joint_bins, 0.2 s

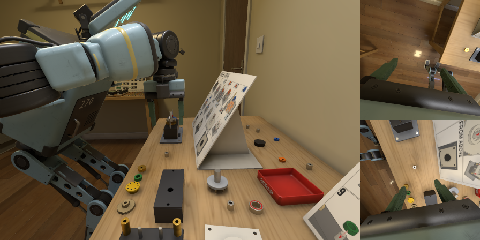R joints 124 54 -79 108 -86 101 -36, 499 -278 141, 0 1 -100, 100 0 0, 72. L joints 136 66 -74 109 105 -114 47, 448 363 248, 0 0 -100, 0 -100 0, 110. Torso joints 307. Base. Camera 570 -757 297, -6 95 -30, 100 5 -5

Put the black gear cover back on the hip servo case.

125 142 130 121 125 128 107 167 128 128 128 128 128 128 128 255 128 128 128 128
